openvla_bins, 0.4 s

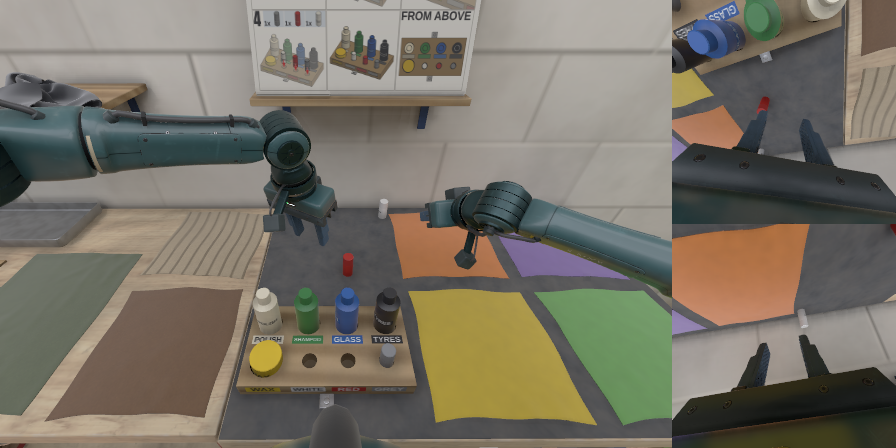R 217 -19 620, -10 2 99, -99 9 -11, 42. L -48 18 544, 11 63 77, -87 -32 38, 46. Base. Head 0 39. Camera 1364, 0 -78 -63

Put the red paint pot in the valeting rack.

128 128 128 128 128 128 97 169 123 149 122 140 140 106 128 128 128 128 128
